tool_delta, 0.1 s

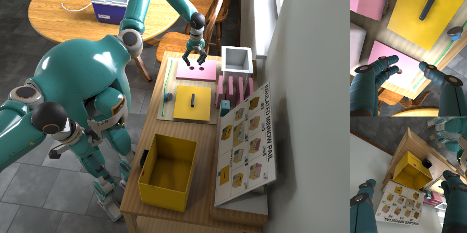R -209 720 441, 28 95 14, -46 0 89, 126, tips 0 -75 146, 12 74 147, -12 74 147. L 100 959 1151, 0 100 0, -94 -1 -33, 39, tips 0 29 145, 12 -27 146, -12 -27 146. Base. Camera 1942, 0 77 64, 100 0 0

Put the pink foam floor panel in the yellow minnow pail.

R500500499500500500500 L461472525501500506501t500500501i500499500m500499500 B500500500
